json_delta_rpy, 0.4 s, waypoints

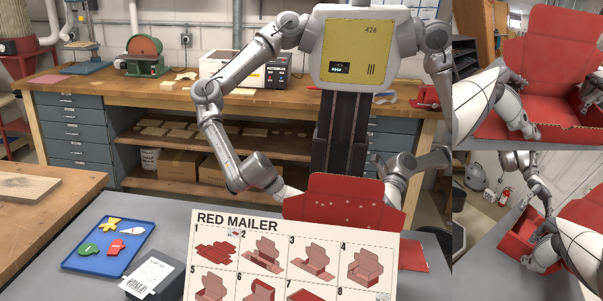R 541 -102 879, -1 15 -99, -3 99 15, 4, tips 16 37 133, 19 65 134, 7 49 68, -11 47 60. L 523 70 905, 33 -63 -70, -93 -33 -14, 104, tips 9 10 132, 25 -111 135, 6 -110 136, -10 -116 131. Base. Camera 1480 -56 1568, -86 -26 -43, -28 96 -1

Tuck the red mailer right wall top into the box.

{"right": {"position": {"x": -0.4, "y": 2.3, "z": -2.2}, "rotation": {"roll": -11.6, "pitch": -0.5, "yaw": 0.1}, "grip": 0.00, "thumb": {"thumb_x": 1.9, "thumb_y": 8.6, "thumb_z": -1.9}, "index": {"index_x": -1.1, "index_y": -3.8, "index_z": -1.1}, "middle": {"middle_x": 0.0, "middle_y": -0.4, "middle_z": 0.6}, "ring": {"ring_x": 0.0, "ring_y": -0.5, "ring_z": 0.4}}, "left": {"position": {"x": -1.1, "y": -3.4, "z": -2.5}, "rotation": {"roll": -0.6, "pitch": 0.5, "yaw": -1.0}, "grip": 0.86, "thumb": {"thumb_x": 1.0, "thumb_y": -3.7, "thumb_z": 1.0}, "index": {"index_x": 0.1, "index_y": -1.2, "index_z": -0.2}, "middle": {"middle_x": -9.0, "middle_y": 4.0, "middle_z": 0.0}, "ring": {"ring_x": 10.9, "ring_y": 16.0, "ring_z": 2.0}}, "base": {"forward": 0.1, "left": 0.1, "turn_left": 0.0}}
